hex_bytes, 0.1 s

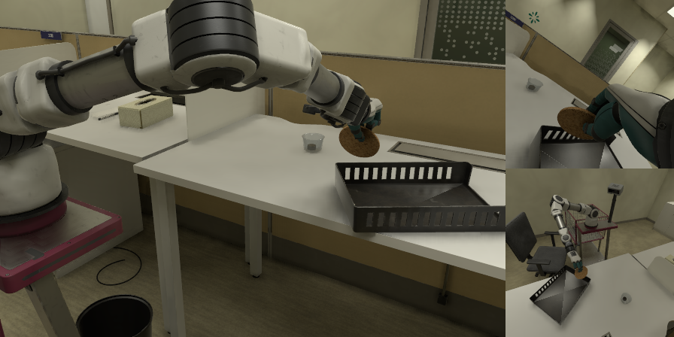R 256 339 1035, 24 88 41, 46 -47 75, 1, tips 16 40 123, 24 56 125, 7 57 124, -10 43 56. Camera 504, 0 38 93, 100 1 0

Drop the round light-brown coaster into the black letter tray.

6F588185F84F7D1842FFF800800800800800800800800800800800800
